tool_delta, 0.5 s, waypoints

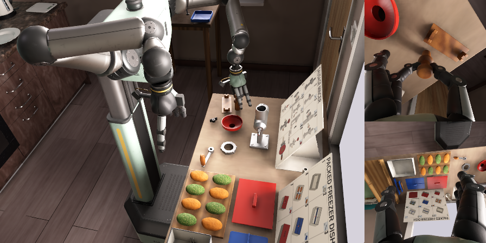R -115 680 719, 0 100 0, 28 0 96, 126, tips 0 -75 145, 23 74 147, 0 74 147, -23 74 147. L 158 1073 1326, 3 100 -4, -37 5 93, 16, tips 0 18 144, 23 -79 145, 0 -16 146, -23 -87 141. Base. Camera 1154, -8 67 74, 99 11 0

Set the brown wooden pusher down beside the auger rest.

R500500500500500500500 L500500501500500500503t500502500i500500500m500499500r500500500 B500500500
